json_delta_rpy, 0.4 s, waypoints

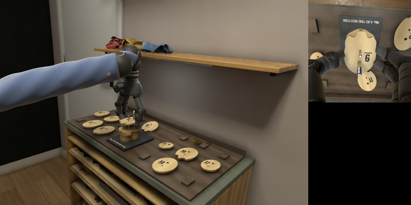R 885 -429 112, 2 0 -100, 26 97 1, 63, tips 0 -43 176, 15 42 178, -15 42 178. Base. Camera 178 -941 441, 83 48 -28, 50 -86 4

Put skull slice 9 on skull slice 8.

{"arm": {"position": {"x": -0.2, "y": -0.2, "z": -27.7}, "rotation": {"roll": 0.0, "pitch": -0.2, "yaw": 0.0}, "grip": 0.31, "thumb": {"thumb_x": 0.0, "thumb_y": 14.6, "thumb_z": -2.8}, "index": {"index_x": 0.0, "index_y": -11.5, "index_z": -1.8}, "middle": {"middle_x": 0.0, "middle_y": -11.6, "middle_z": -1.8}}, "base": {"forward": -0.1, "left": 0.0, "turn_left": 0.0}}
